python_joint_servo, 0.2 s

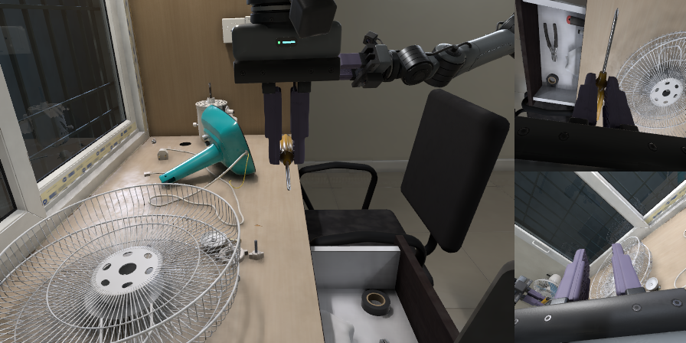R joints 25 27 -72 102 17 -2 -107, 481 103 352, 62 79 4, 62 -45 -64, 30. L joints 77 98 -89 114 -79 -3 52, 298 529 331, 0 0 -100, 81 59 -1, 14. Torso joints 579. Base. Camera 97 822 461, 58 -71 -40, -78 -62 -3
right.servo_j([0.442, 0.474, -1.254, 1.773, 0.301, -0.035, -1.874])
right.gripper.move(0.030)
left.servo_j([1.349, 1.704, -1.555, 1.997, -1.376, -0.051, 0.916])
left.gripper.move(0.014)
torso.move(0.579)
base.move(0.000, 0.000, 0.000)

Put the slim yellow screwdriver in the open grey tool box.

right.servo_j([0.442, 0.476, -1.254, 1.774, 0.301, -0.035, -1.873])
left.servo_j([1.349, 1.704, -1.555, 1.999, -1.374, -0.052, 0.918])
left.gripper.move(0.000)
base.move(-0.035, 0.052, -0.017)
